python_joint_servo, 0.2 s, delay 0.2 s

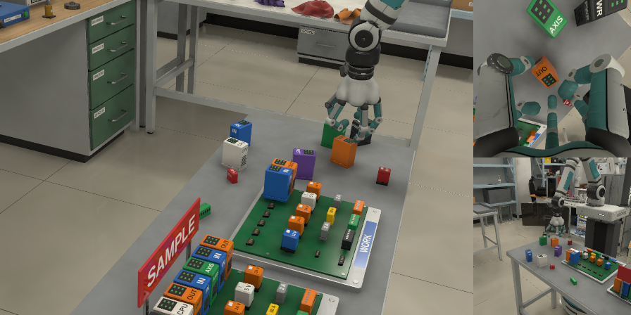R joints 6 22 132 -12 28 -152, 428 -66 79, -4 -9 -99, -92 40 0, 58, tips 0 -57 146, 26 -9 109, 15 21 146, -15 22 146, -25 -8 108. Torso joints 712. Base. Camera 301 1332 685, 25 -85 -46, -94 -32 8
arm.servo_j([0.113, 0.386, 2.307, -0.211, 0.488, -2.652])
arm.gripper.move(0.058)
arm.move_thumb(0.000, -0.057, 0.146)
arm.move_index(0.026, -0.009, 0.109)
arm.move_middle(0.015, 0.021, 0.146)
arm.move_ring(-0.015, 0.022, 0.146)
arm.move_little(-0.025, -0.008, 0.108)
torso.move(0.712)
base.move(0.000, 0.000, 0.000)

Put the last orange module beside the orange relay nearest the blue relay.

arm.servo_j([0.111, 0.403, 2.305, -0.225, 0.474, -2.636])
arm.gripper.move(0.057)
arm.move_thumb(0.000, -0.058, 0.146)
arm.move_middle(0.015, 0.022, 0.146)
arm.move_ring(-0.015, 0.021, 0.147)
arm.move_little(-0.026, -0.008, 0.109)
